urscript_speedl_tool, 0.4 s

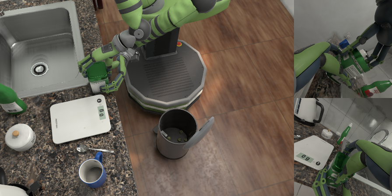R -181 833 569, -30 95 -8, -92 -31 -23, 82, tips 13 -4 148, 23 92 143, 6 92 144. L -193 884 573, -84 0 -55, -55 0 84, 81, tips 15 8 144, 23 -88 144, 6 -88 145. Camera 1837, 1 88 48, 100 -1 0

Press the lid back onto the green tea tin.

speedl(in_tool([0.001, 0.002, -0.007, 0.00, 0.00, 0.00]), a=5) # right
rq_move(72) # right
set_thumb([-0.005, -0.059, -0.014]) # right
set_index([0.003, 0.053, 0.004]) # right
set_middle([0.000, 0.032, 0.004]) # right
speedl(in_tool([-0.001, -0.001, 0.001, 0.00, 0.00, 0.00]), a=5) # left
rq_move(80) # left
set_thumb([-0.001, 0.039, -0.006]) # left
set_index([0.003, -0.047, 0.005]) # left
set_middle([0.000, -0.025, 0.004]) # left
